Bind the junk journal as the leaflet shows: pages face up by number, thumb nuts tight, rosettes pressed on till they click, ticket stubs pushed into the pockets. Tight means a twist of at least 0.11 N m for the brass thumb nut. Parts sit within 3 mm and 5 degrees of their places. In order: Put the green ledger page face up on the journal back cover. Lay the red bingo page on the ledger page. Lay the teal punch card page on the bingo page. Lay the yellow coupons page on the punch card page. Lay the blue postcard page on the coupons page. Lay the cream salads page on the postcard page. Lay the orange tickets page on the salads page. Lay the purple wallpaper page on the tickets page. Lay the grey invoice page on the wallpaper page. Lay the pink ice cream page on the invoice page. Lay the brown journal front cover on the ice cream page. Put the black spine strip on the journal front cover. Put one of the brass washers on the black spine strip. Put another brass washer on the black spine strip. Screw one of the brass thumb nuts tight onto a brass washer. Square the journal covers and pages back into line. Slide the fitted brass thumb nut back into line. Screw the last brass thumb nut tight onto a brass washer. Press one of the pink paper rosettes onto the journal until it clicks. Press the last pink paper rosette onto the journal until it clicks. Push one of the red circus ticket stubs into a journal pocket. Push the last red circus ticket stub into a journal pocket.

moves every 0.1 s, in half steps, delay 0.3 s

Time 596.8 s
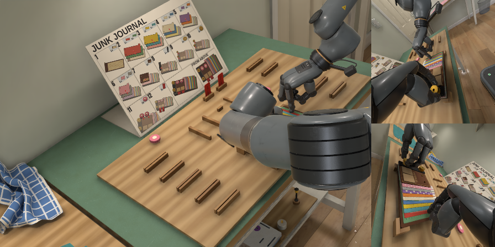C537 R551684494484599497402484490000t523542581i524549624m506543575r487540567e636583540 L529676452500600498467498406021t517473624i525437625m506435625r487460566e532593351

L500500500500512500500r500500497
L499500498500524500500
L499500498500534500500r500500497
L500500500500546500500
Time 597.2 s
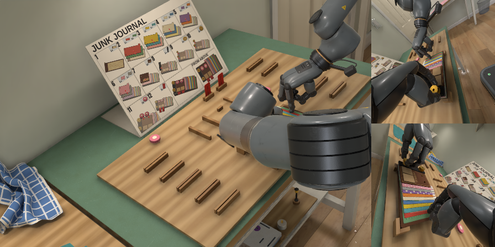C537 R551684494484599497402484490000t523542581i524549624m506543575r487540567e636583540 L529676452500600498465498406020t517472624i525437624m506435625r487460562e532593351

L499500498500556500500r500499498e480506535
L499500498500560500500r500499498
L498500501498562501500
L498500501498562501500r500499499
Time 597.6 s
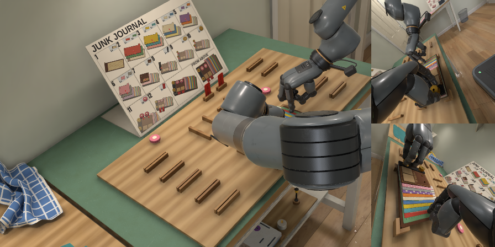C537 R551684494484599497402484490000t523542581i524549624m506543575r487540567e636583540 L529676452499600498439498421020t517472624i525437624m506435625r487460559e529596356

L499500498500562500500m500510496r500498499
L500500500500562500500
L500500500498564501500
L498500501498564501500
